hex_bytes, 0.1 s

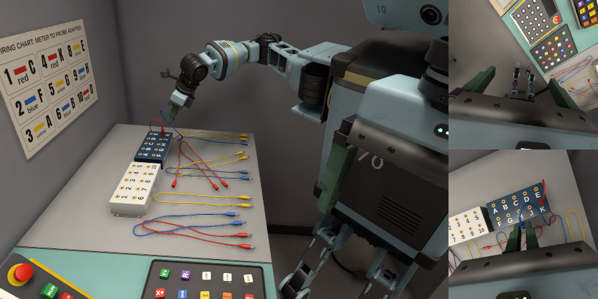R -164 432 886, -40 91 6, 15 -1 99, 11. L 151 170 147, -1 100 0, -63 -1 78, 110. Base. Camera 587, 4 53 85, 100 -7 0

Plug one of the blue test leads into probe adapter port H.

8437CB8968068B580FFFF800800800800800800000800800800
